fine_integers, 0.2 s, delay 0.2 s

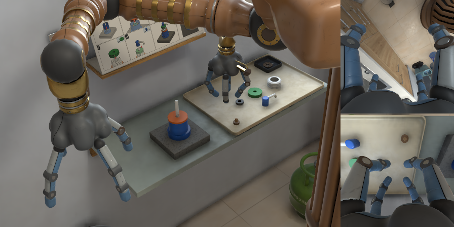R 550 219 90, 0 0 -100, 38 93 0, 58, tips 0 -39 179, 37 0 179, 0 39 179, -37 0 179. L -64 728 400, 0 0 -100, 57 -82 0, 195, tips 0 110 179, 110 0 179, 0 -110 179, -110 0 179. Camera -844 660 1107, 79 -12 -60, -21 -97 -8
55047,21893,9011,-6000,-30820,-57,5772,0,-3858,17861,3744,-8,17905,-2,3874,17855,-3717,-33,17887,-6441,72842,40008,-29955,-9375,33,19540,0,10978,17881,10984,3,17878,0,-10985,17878,-10985,2,17878

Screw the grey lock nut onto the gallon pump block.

57823,16122,5625,-6011,-30833,27,4960,0,-3341,17812,3084,-8,17764,-2,3293,17809,-3033,-33,17790,-6458,72838,40014,-29953,-9371,36,19540,0,10979,17881,10987,3,17877,0,-10987,17877,-10987,2,17877
